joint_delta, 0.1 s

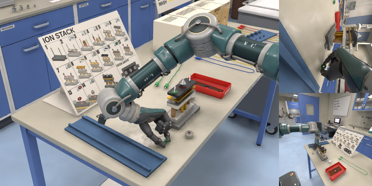R joints 94 26 -127 78 -71 112 -51, 437 -205 15, -69 9 -72, -14 -99 0, 6, tips 15 32 124, 16 61 125, 7 43 72, -10 40 64, -21 40 58. Torso joints 675. Base. Camera 167 528 636, 38 -78 -50, -90 -44 0

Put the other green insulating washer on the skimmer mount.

R528520505548493488539494t500507499i501495498m500500497r500500497l500500498 B500500500
